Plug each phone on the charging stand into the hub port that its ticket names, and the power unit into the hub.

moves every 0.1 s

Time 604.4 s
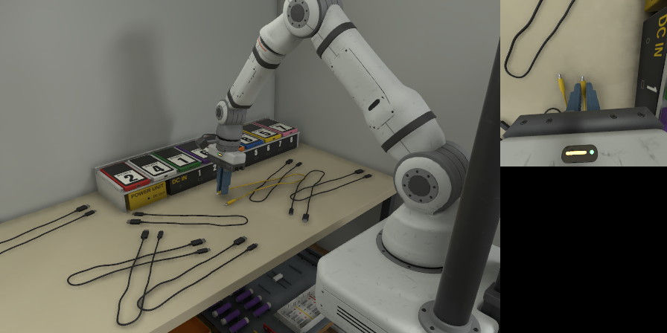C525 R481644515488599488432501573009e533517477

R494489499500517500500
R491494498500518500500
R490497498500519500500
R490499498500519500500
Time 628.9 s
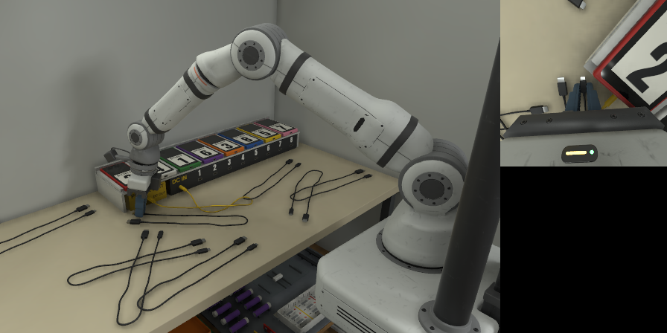C525 R427647492483599500505501600011e506534460

R500484499500504500500
R500479499500506500500
R501476500500511500500
R504480501500515500500
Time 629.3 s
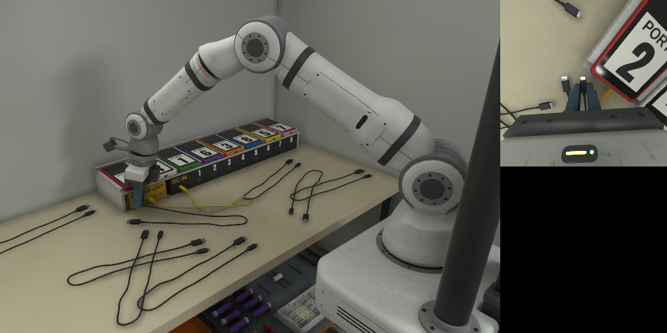C525 R427639491483599502514501599011e508530458

R505484501500517500500
R505488500500517500500
R504490501500518500500
R505492501500518500500
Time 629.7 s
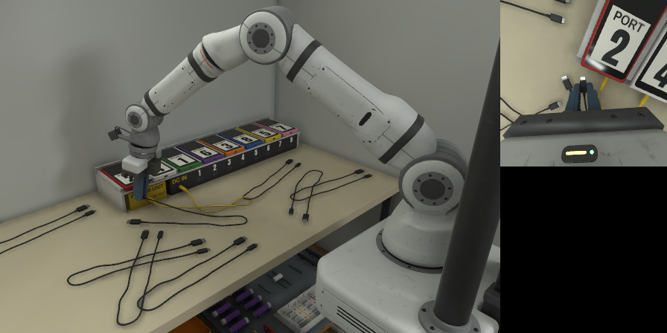C525 R429634492483598505534501594011e511526456

R506493502500518500500
R505493502500517500500
R504493503500517499500
R503494503500517499500
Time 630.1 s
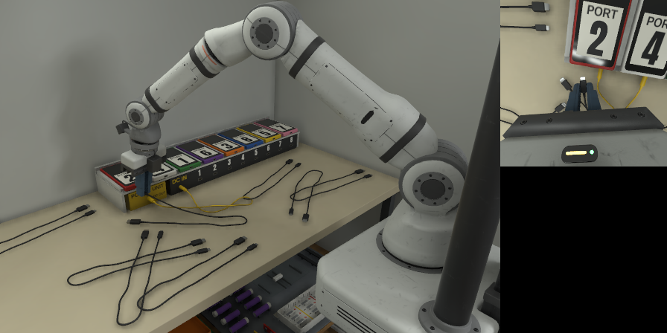C525 R431631493485598509556501583011e512524455

R501495504500516500500
R499497505500514500500
R497499507500510500500
R495501506500506500500
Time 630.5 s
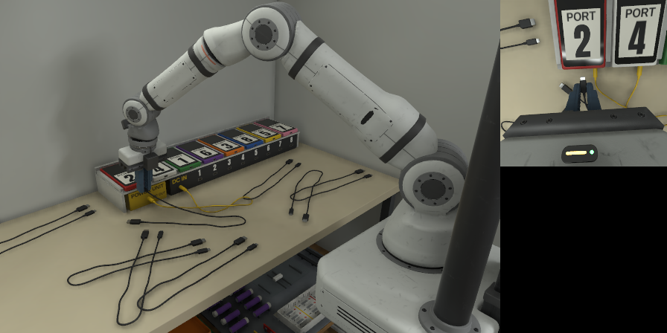C525 R431630495488599512572500569011e511525456

R497501504500503500500
R499500501
hold
hold
R499500501
